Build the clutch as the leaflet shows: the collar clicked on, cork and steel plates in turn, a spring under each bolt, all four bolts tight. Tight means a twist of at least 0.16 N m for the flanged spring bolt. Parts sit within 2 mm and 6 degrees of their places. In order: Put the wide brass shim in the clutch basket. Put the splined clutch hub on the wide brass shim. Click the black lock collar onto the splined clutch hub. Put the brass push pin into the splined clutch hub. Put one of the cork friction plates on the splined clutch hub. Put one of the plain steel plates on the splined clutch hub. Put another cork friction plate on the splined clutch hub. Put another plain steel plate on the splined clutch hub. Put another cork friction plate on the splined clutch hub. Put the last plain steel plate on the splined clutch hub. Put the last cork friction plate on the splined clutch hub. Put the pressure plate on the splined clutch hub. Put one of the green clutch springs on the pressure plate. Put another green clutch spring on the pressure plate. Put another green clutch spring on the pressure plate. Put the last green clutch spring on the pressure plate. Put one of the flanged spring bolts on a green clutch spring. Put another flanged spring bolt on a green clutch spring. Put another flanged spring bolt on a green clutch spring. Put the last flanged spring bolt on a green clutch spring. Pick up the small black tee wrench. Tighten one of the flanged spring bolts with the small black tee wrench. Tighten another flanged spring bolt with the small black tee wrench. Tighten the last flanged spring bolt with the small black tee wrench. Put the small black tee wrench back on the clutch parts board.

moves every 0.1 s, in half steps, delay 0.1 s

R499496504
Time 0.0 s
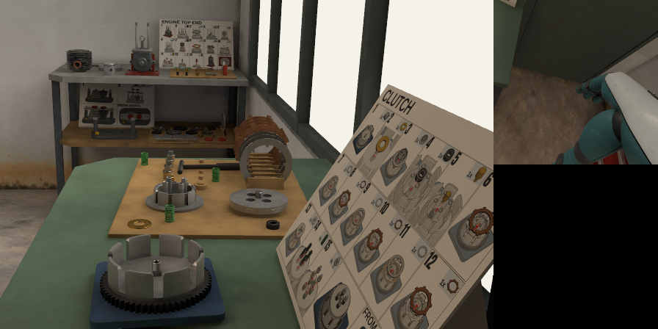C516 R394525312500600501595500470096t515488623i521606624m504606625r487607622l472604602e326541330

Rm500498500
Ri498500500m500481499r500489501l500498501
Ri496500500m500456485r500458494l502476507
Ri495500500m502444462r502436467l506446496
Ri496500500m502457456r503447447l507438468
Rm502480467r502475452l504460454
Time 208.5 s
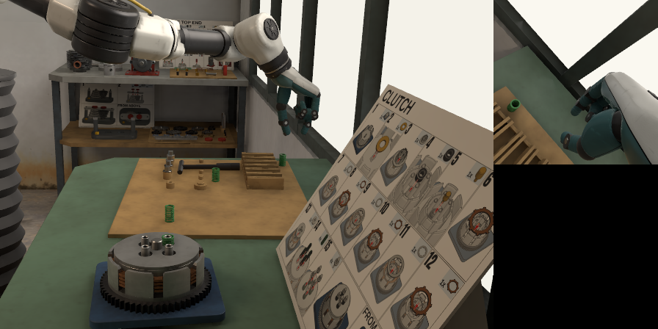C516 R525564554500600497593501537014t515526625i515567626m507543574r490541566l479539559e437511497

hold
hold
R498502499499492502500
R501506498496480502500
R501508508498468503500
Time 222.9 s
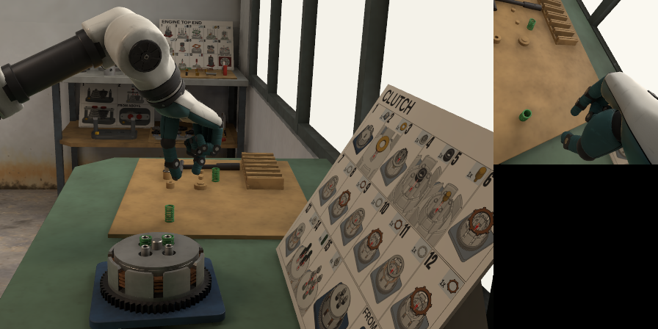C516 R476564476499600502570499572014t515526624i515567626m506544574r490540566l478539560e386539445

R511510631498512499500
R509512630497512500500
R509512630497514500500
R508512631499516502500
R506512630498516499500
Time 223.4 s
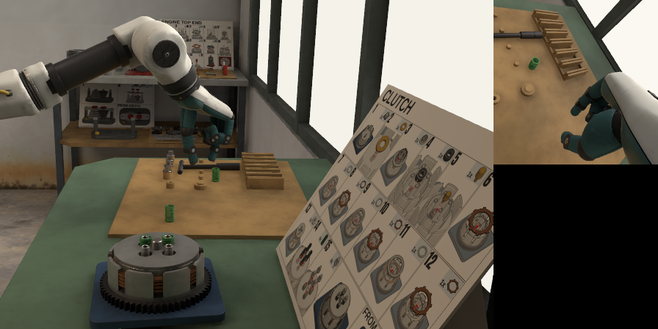C516 R479568510498600501578501563014t515526624i515567626m506544574r490540566l478539560e387539477

R504512626500516497500
R502514617498516496500
R499518594498512496500
R498522570499508494500
R499528537
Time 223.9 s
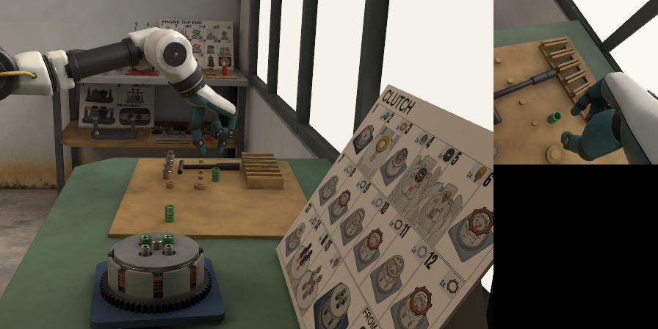C516 R480573537500600500584500554014t515526624i515567626m506544574r490540566l478539560e386531497

R498530516
R499518502
hold
hold
hold
hold
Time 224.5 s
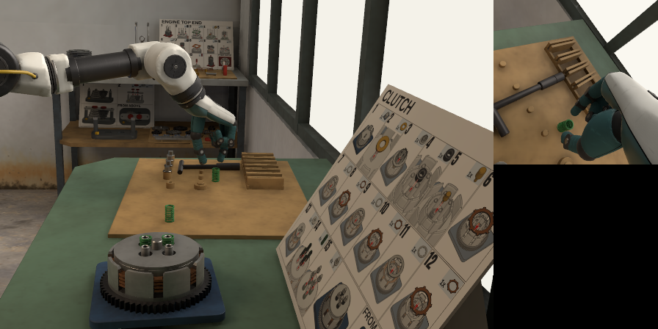C516 R481578539501600500585499553014t515526624i515567626m506544574r490540566l478539560e386530498

hold
hold
R498498499
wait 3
R506502499
R512510497499502502500
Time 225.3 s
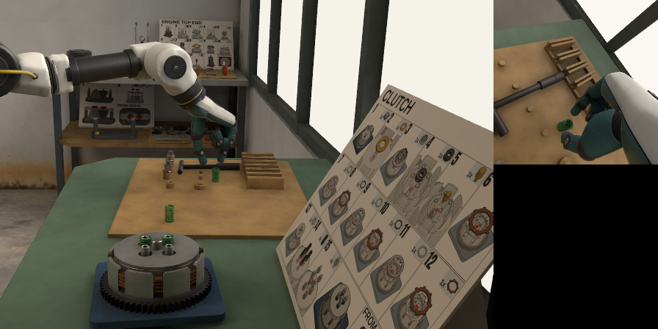C516 R481578539501600500585499553014t515526624i515567626m506544574r490540566l478539560e386529498

R511514496
R503516500
R497516500
R496512502
R497506500
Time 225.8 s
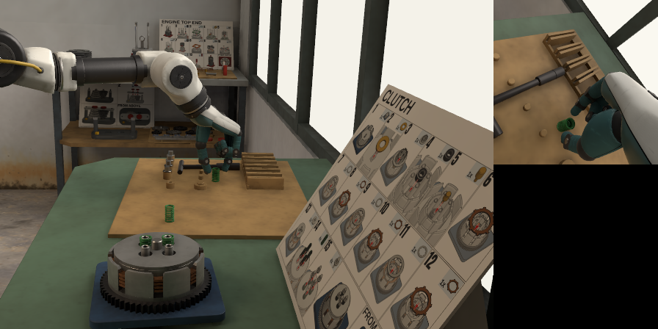C516 R483583538500600500585501553014t515526624i515567626m506544574r490540566l478539560e389525498

hold
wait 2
Rt500505500i500493499
R494496501
Ri500494500
Rt500504500i500496500
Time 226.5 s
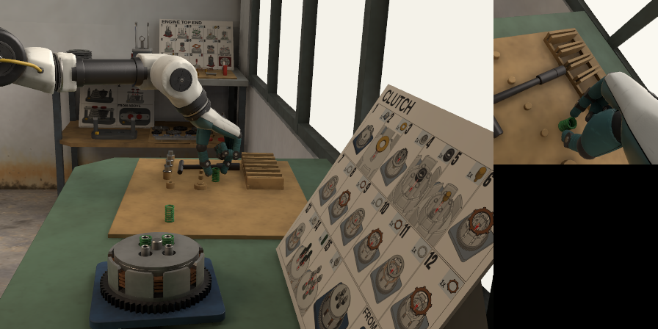C516 R483584538500600500585500553007t515530624i515561625m506544574r490540566l478539560e389526498

Rt500504500i500496500
Rt500502500i500498500
Rt501503499i501495499r500501499l501500499
Rt501504498i501494498m500500497r500501498l501500497
Rt500506498i501493498r500500497
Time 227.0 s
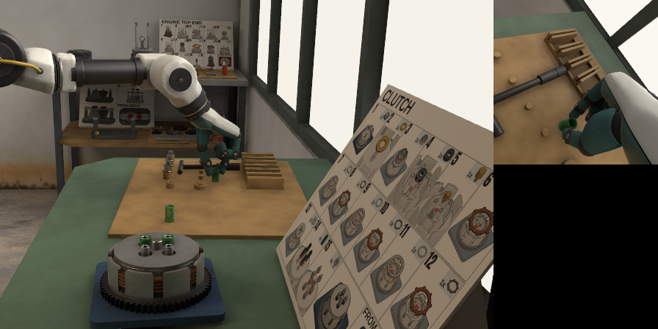C516 R483584538500600500585500553005t515532624i516559626m506544573r490540565l479539559e389526498

Rm500500497r500500497
Rm500500497r500500497l500500498
R497494500t501506499m500500497
R497486500m500500497r500501498l500501498
R498476499
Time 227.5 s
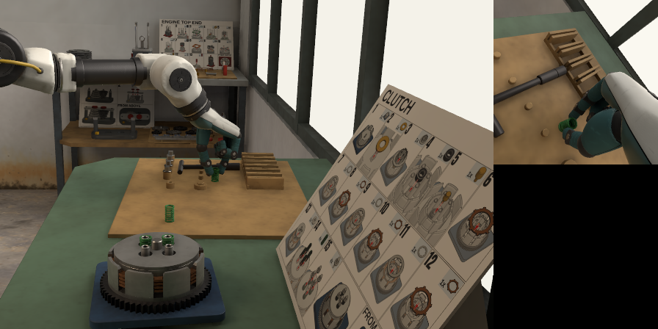C516 R483583538500600500585500553004t515532624i516558626m506544569r490540561l479540555e389526498

R498470493
R498466483500498500500
R501464460500494503500
R505464433501492506500
R507464401501490506500
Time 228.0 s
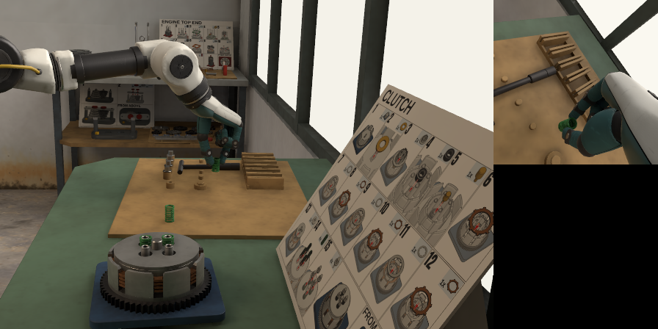C516 R484575530498600500583502555004t515532624i516558626m506544568r490541560l479540555e389529493

R505466384499486504500
R503468374499482504500
R500468375500482503500
R497470372500484503500
R495472371502486501500
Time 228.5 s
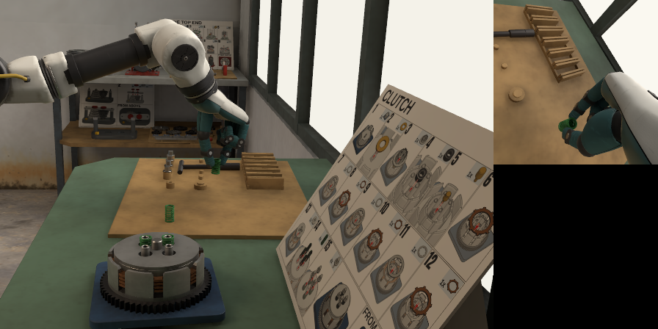C516 R485568499496600499575504566004t515532624i516558626m506544568r490541560l479540555e393533471

R495470371502488501500
R491472373502490501500
R490472372500490503500
R487474372502490501500
R485478371500490500500
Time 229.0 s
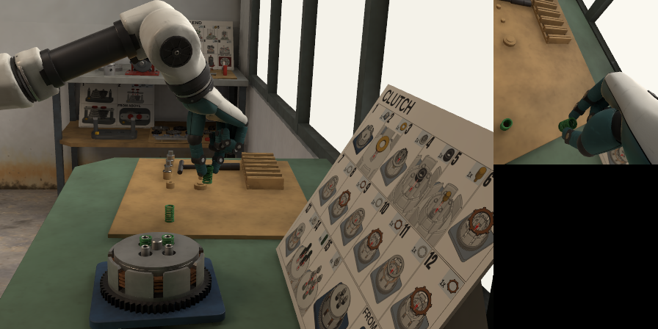C516 R483562466495600500568504573004t515532624i516558626m506544568r490541560l479540555e393530445

R481482370500490500500
R480484374500488500500
R478486373500488497500
R476492379501488496500
R477496387501490496500
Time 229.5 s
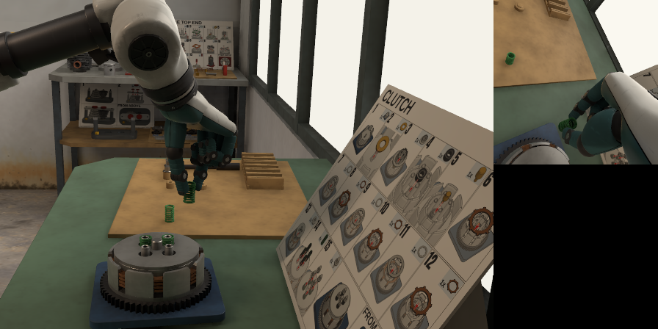C516 R479559432497600499560502580004t515532624i516558626m506544568r490541560l479540555e390521425

R478504409501492496500
R481510434501494496500
R487520464
R493524487
R494516501498500499500
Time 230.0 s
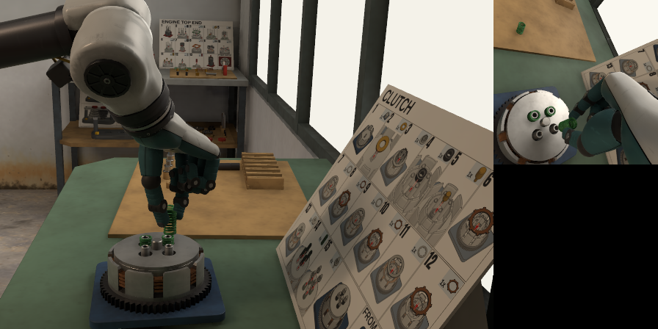C516 R476564417499600501556500583004t515532624i516558626m506544568r490541560l479540555e389517420

R496504502
hold
hold
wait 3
R492494504
R491494505
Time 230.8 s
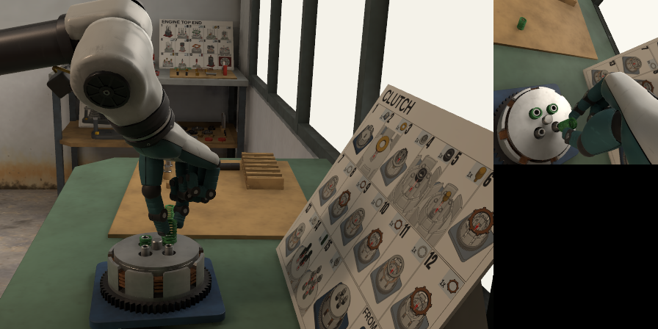C516 R476565417500600500556500583004t515532624i516558626m506544568r490541560l479540555e388517419

hold
hold
hold
R496498502501500498500t500508498i501493498m500500499r500501499l500500499
R496502502502500497500i501492498m500500498r500501498
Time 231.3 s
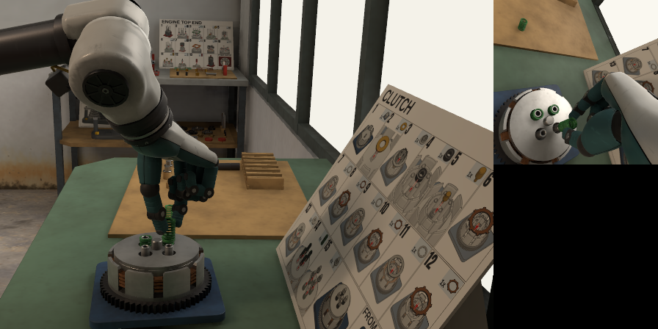C516 R476565418500600500556500583004t515532624i516558626m506544568r490541560l479540555e388518419

R494506501502500497500l500501498
R494506501t500508498m500500498r500501498
R495504503
R496502505
R496504502
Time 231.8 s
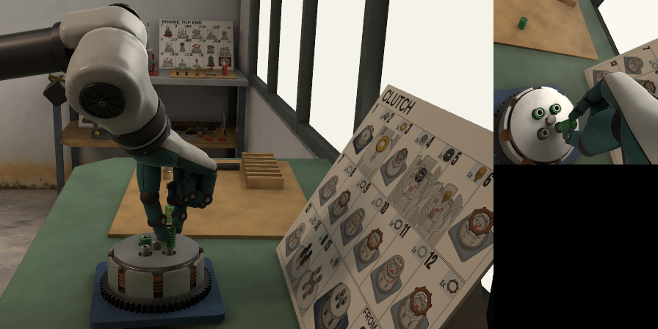C516 R476567418501600501556498583004t515532624i516558626m507544565r490542558l478541553e387519419

R496504502
R494504501
R494502501
R494504501
R496504502
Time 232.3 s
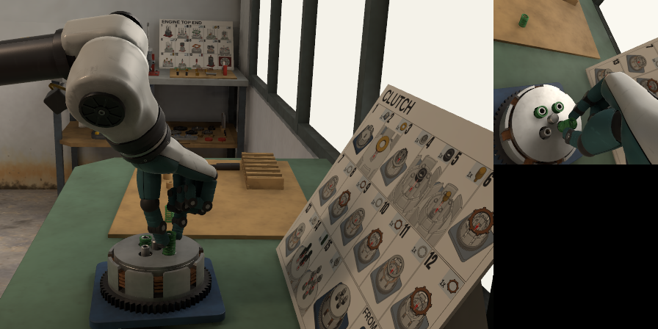C516 R476569418501600501556498583004t515532624i516558626m507544565r490542558l478541553e388519419

R496494502
hold
R494494501
hold
hold
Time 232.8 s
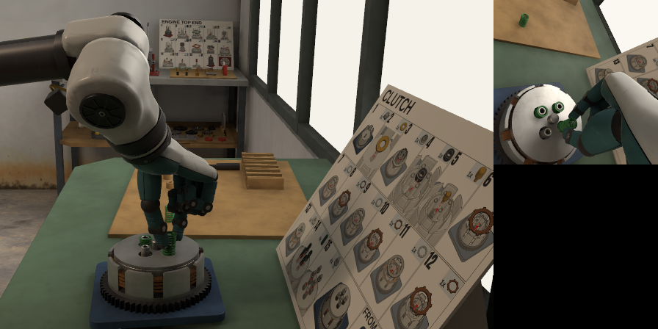C516 R476569418501600501556498583004t515532624i516558626m507544565r490543558l478541553e388519419

hold
R495492503
R496490505500500497500
R498492506
R498494506
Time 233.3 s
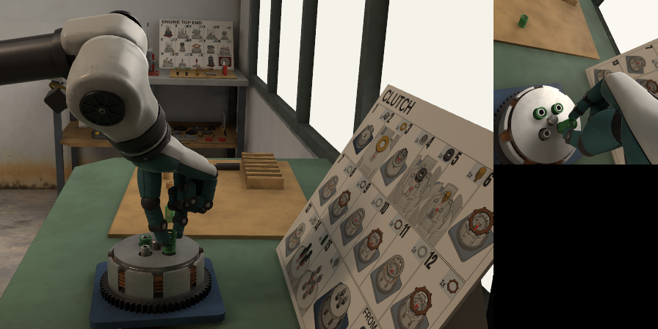C516 R476569418502600501556498583004t515532624i516558626m507544565r490542558l478541553e387519419

hold
Rt502508498m500500499
hold
hold
R495496503500500500500
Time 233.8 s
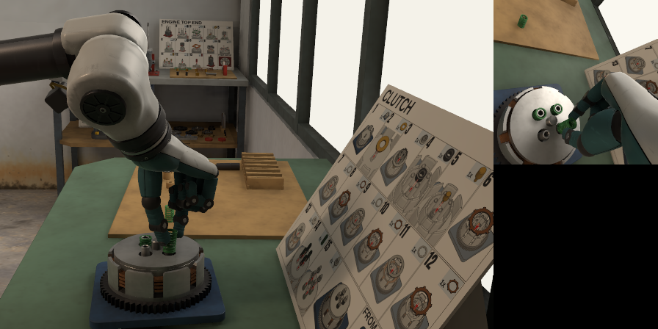C516 R476569418502600501556498583004t515532625i516558626m507544564r490542558l478541553e387519419

R493498502
R493500502499500502500
R494502501
R496502502
R496502502
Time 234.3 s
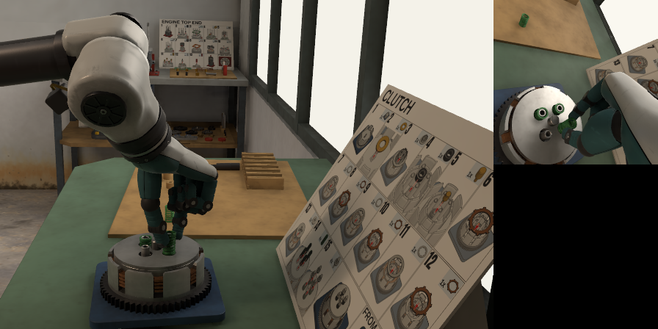C516 R476570418501600501556499583004t515532625i516558626m507544564r490543558l478541553e387519419

R496502502
R494502501
R494500501
R494500501
R494502501
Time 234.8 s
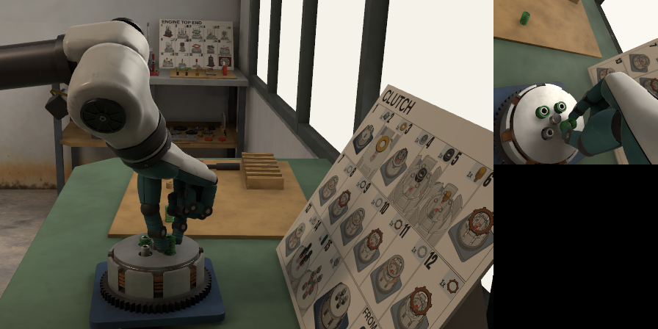C516 R476571418501600501556499583004t516532625i516558626m507544564r490543558l478541553e387520420

R494502501
hold
R496496502
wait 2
Rt500506498i501495498
Rt500502499i500498499
